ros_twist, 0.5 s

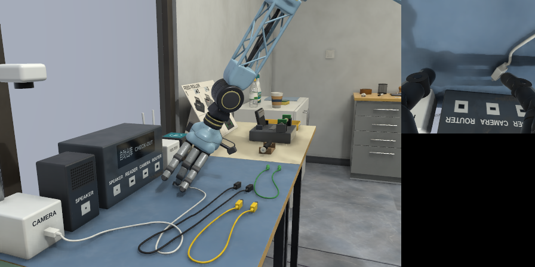R 760 -356 34, 46 -10 -88, 20 98 -1, 102, tips 0 -63 176, 30 123 158, 0 62 178, -30 124 157. Camera 603 678 382, 11 -97 -21, -99 -11 -1

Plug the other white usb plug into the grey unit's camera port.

twist: {linear: {x: -0.001, y: -0.012, z: -0.003}, angular: {x: 0.00, y: 0.00, z: 0.00}}
gripper: {position: 0.102}
thumb: {thumb_x: 0.000, thumb_y: 0.000, thumb_z: 0.000}
index: {index_x: 0.000, index_y: 0.000, index_z: 0.000}
middle: {middle_x: 0.000, middle_y: 0.000, middle_z: 0.000}
ring: {ring_x: 0.000, ring_y: 0.000, ring_z: 0.000}
